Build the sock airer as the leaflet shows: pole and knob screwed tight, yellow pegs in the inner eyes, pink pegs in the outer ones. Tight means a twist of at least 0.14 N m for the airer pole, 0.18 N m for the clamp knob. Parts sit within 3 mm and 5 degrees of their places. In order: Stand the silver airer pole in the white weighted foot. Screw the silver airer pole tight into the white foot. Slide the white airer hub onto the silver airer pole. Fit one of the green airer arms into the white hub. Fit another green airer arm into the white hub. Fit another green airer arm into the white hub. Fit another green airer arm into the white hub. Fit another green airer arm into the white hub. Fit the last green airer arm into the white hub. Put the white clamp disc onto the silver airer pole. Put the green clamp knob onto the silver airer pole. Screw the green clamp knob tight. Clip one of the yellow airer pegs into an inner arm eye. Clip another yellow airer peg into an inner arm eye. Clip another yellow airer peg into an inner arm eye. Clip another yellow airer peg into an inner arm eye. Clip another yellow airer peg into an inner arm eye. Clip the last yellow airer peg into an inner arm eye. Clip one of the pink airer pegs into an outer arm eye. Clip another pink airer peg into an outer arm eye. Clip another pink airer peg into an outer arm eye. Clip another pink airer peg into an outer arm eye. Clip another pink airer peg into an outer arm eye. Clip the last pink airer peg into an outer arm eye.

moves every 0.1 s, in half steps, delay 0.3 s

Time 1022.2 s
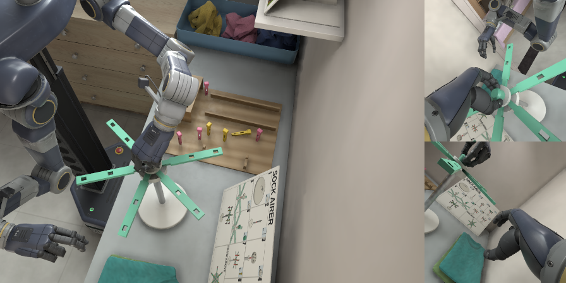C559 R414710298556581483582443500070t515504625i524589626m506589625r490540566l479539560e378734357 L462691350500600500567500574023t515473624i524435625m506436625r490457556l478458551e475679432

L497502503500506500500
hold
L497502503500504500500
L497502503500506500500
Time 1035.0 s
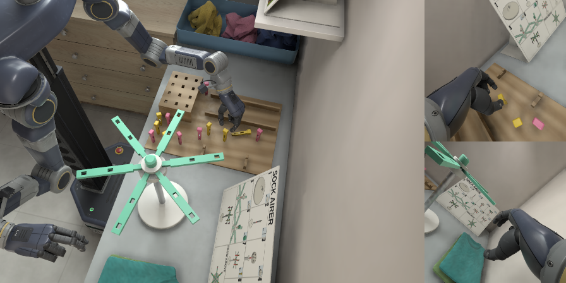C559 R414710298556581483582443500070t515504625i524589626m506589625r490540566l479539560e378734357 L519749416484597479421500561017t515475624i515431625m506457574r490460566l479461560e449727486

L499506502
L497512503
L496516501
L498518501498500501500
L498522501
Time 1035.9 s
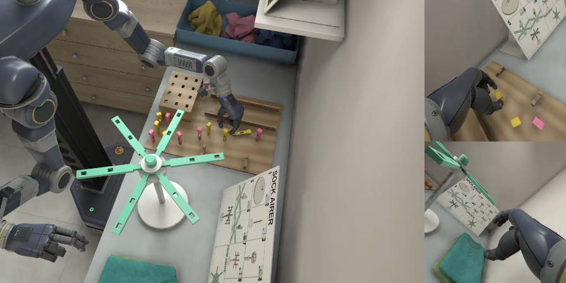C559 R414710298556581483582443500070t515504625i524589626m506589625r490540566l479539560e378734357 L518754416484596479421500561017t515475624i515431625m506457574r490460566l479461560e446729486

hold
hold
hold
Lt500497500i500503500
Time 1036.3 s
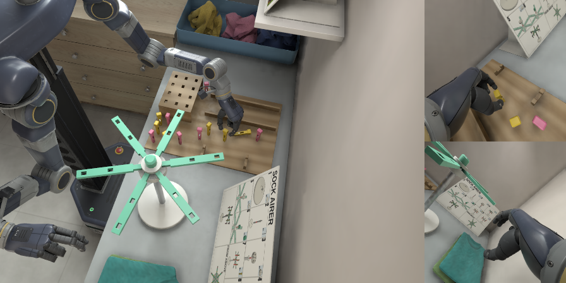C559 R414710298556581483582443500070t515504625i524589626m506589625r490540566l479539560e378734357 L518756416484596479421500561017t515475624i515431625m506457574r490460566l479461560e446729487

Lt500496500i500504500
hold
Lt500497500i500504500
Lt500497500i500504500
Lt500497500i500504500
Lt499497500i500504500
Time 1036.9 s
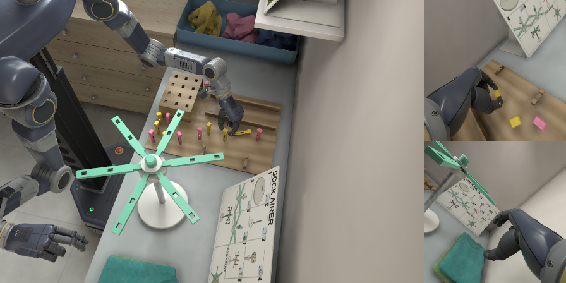C559 R414710298556581483582443500070t515504625i524589626m506589625r490540566l479539560e378734357 L518756416484596479421500561011t515472624i515434625m506457574r490460566l479461560e446729487

Lt500499500i500501500
Lt500495498i501505498m500500498r500500498l500500498
Lt501494498i501506498m500500497r500500497l501500497
Lt501493498i501507498m500500497r500500497
Lm500500497r500500497l501499497
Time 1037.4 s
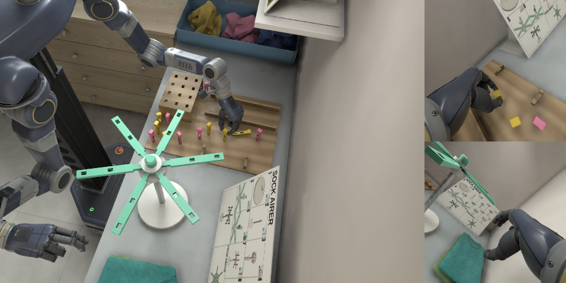C559 R414710298556581483582443500070t515504625i524589626m506589625r490540566l479539560e378734357 L518756416484596479421500561008t515470624i515437626m506457574r490460566l479461560e446729487

Lm500500497r500500497
Lm500500497r500500497l500500498
Lm500500497r500500497l500500498
hold
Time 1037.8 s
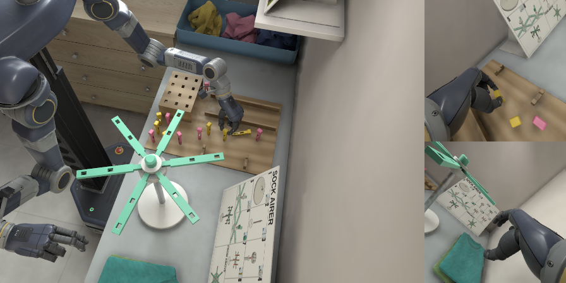C559 R414710298556581483582443500070t515504625i524589626m506589625r490540566l479539560e378734357 L518756416484596479421500561007t515469624i516438625m506456571r490460562l479461557e446729487

L498498501m500500497r500499498l500499498
L498492501
L501482502
L501476502m500499499r499498499
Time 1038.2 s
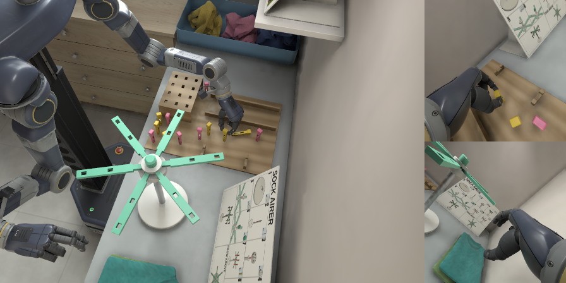C559 R414710298556581483582443500070t515504625i524589626m506589625r490540566l479539560e378734357 L518756416484596479421500561007t515469624i516438625m506456567r491460559l479460554e446729487

L498476501
L496478501
hold
hold
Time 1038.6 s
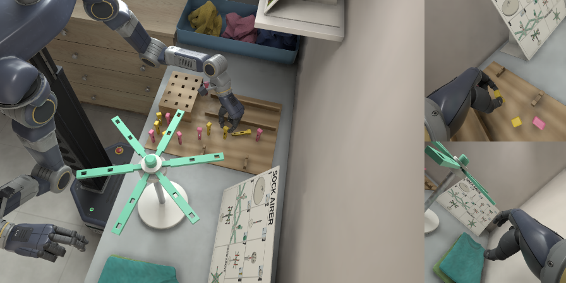C559 R414710298556581483582443500070t515504625i524589626m506589625r490540566l479539560e378734357 L519751416484596479421500561007t515469624i516438625m506456565r490458557l479459553e447728487

hold
L500502500
L498498501
L496486501
L496470501
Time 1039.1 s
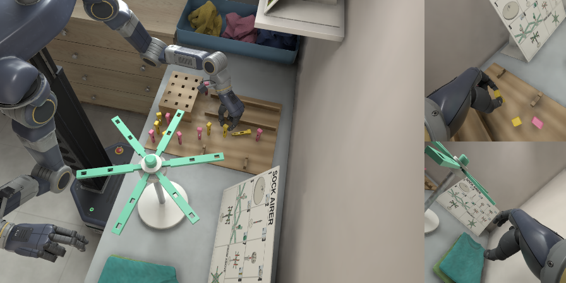C559 R414710298556581483582443500070t515504625i524589626m506589625r490540566l479539560e378734357 L518749416484596479421500561008t515469624i516438625m506455565r490458557l479459553e448728487

L496448499
L495432497500502500500
L489416497500504500500
L478408496500506500500
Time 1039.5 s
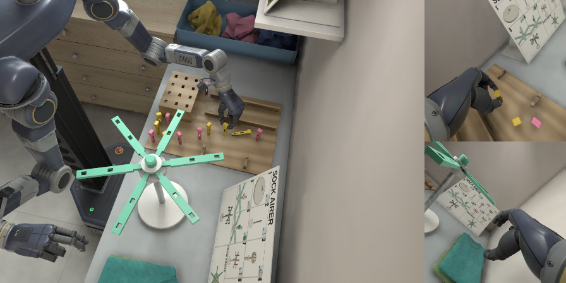C559 R414710298556581483582443500070t515504625i524589626m506589625r490540566l479539560e378734357 L518745416484596479421500561008t515469624i516438625m506455565r490458557l479459553e449727487

L467406495500510500500
L460410493500512500500e547464503
L457412494501512502500
L453412495501514502500
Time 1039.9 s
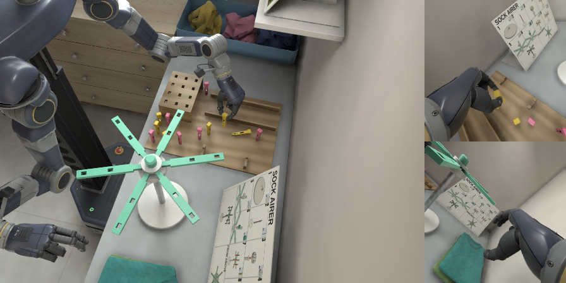C559 R414710298556581483582443500070t515504625i524589626m506589625r490540566l479539560e378734357 L515727416484596479422501563008t515469624i516438625m506455565r490458557l479459553e457722487

L450414492500514500500
L447418488500512500500
L443420483500510500500e548442492
L444420479500510500500e553422510
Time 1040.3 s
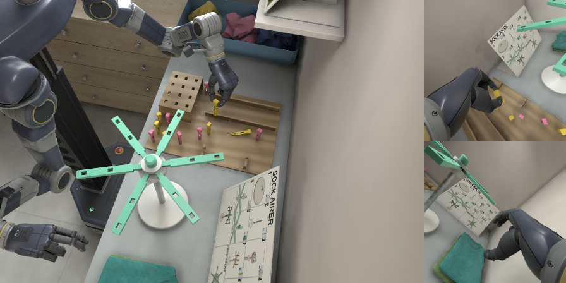C559 R414710298556581483582443500070t515504625i524589626m506589625r490540566l479539560e378734357 L506707414482597481428500570008t515469624i516438625m506455565r490458557l479459553e467714487

L440424474e555408517
L437430468498504501500e550398515
L432438461e541402498
L431444456e534404482
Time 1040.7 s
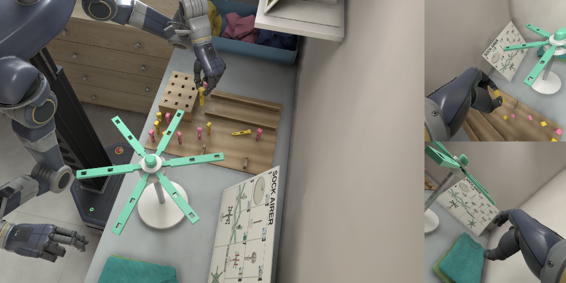C559 R414710298556581483582443500070t515504625i524589626m506589625r490540566l479539560e378734357 L494688411481597483434501576008t515469624i516438625m506455565r490458557l479459553e478701486

R498502501 L427460448e524422462
L425476443501500502500
L423490437
L422500433
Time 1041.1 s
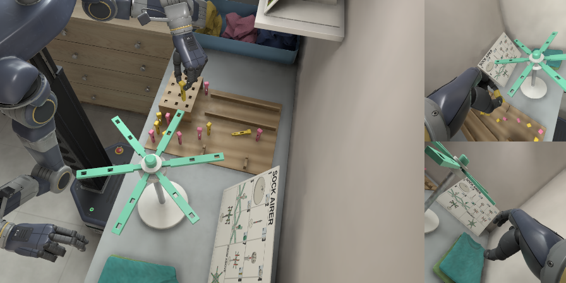C559 R414710298556581483582443500070t515504625i524589626m506589625r490540566l479539560e378734357 L480674402481597483436501577007t515469624i516438625m506455565r490458557l478459553e488679486

L422508433e497468420
L427516436
L435522442
L443526448
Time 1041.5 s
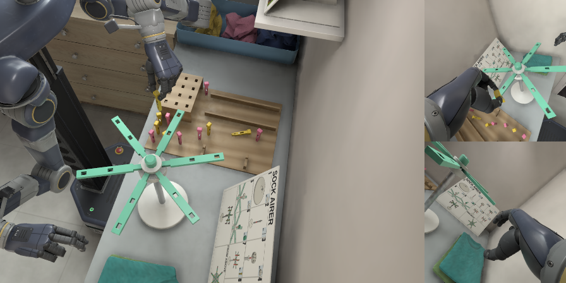C559 R414710298556581483582443500070t515504625i524589626m506589625r490540566l479539560e378733358 L463670388480597483436500577007t515469624i516438625m506455565r490458557l478459553e490669470

L456524463
L471520479
L485512492
hold
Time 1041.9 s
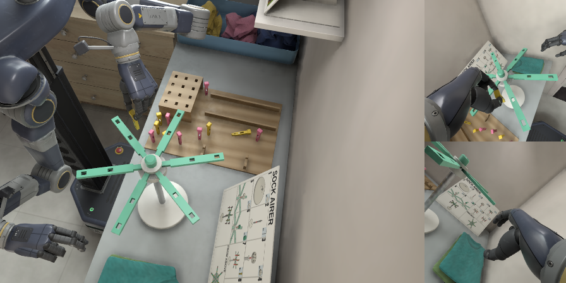C559 R414710298556581483582443500070t515504625i524589626m506589625r490540566l479539560e378733358 L449674375480597484436500577007t515469624i516438625m506455565r490458557l479459553e488665454

hold
L499504502
L497506503t502493499
L497508503
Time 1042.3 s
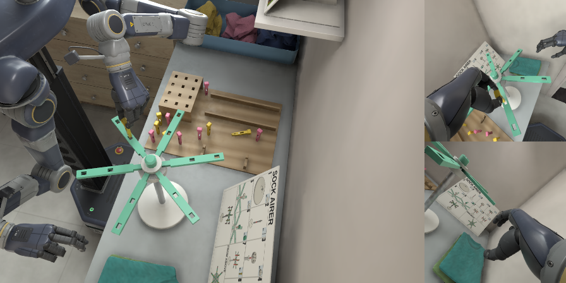C559 R414710298556581483582443500070t515504625i524589626m506589625r490540566l479539560e378733358 L445676371480597483436500577007t515469624i516438625m506455565r490458557l479459553e486665450

L497508503
L499510502
L499510502
L499508502
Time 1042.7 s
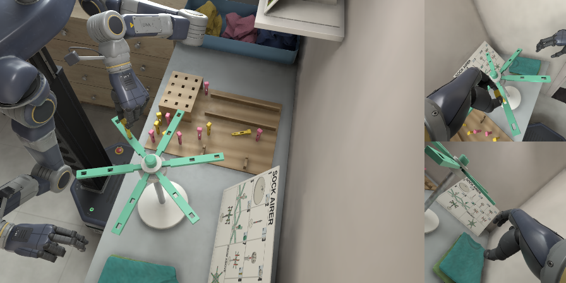C559 R414710298556581483582443500070t515504625i524589626m506589625r490540566l479539560e378733358 L445677372480597483436500577007t516469624i516438625m506455565r490458557l479459553e486666450

L499508502
L499510502
L499512502
L499512502e502500506
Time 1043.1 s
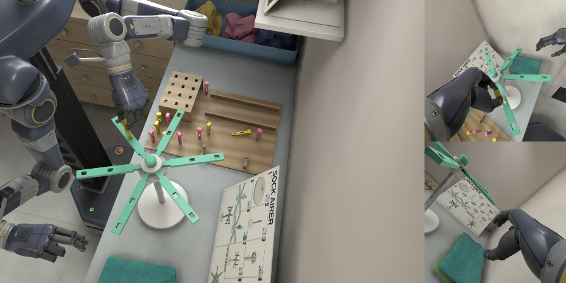C559 R414710298556581483582443500070t515504625i524589626m506589625r490540566l479539560e378733358 L445679372480597483436500577007t517469624i516438625m506455565r490458557l479459553e486667450

L499510502
hold
L499506502
L498506501t500494498
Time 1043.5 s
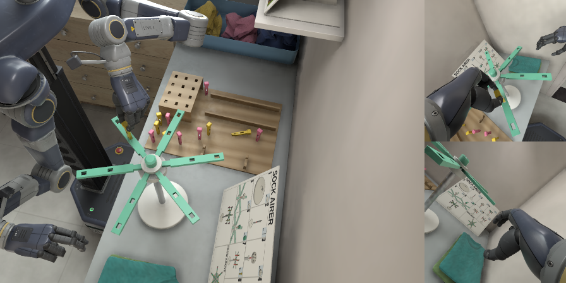C559 R414710298556581483582443500070t515504625i524589626m506589625r490540566l479539560e378733358 L445681372480597483436500577007t517469624i515438625m506455565r490457557l479459553e486667451

L498506501
hold
L499502502
hold
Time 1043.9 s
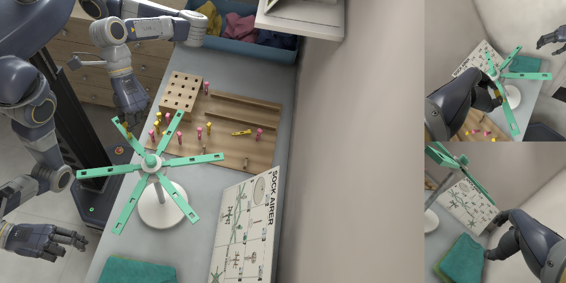C559 R414710298556581483582443500070t515504625i524589626m506589625r490540566l479539560e378733358 L445681372480597483436500577007t517469624i515438625m506455565r490457557l479459553e487668452

hold
L499504502500508500500
L498508501500514500500
L501510502500510500500
L501510502
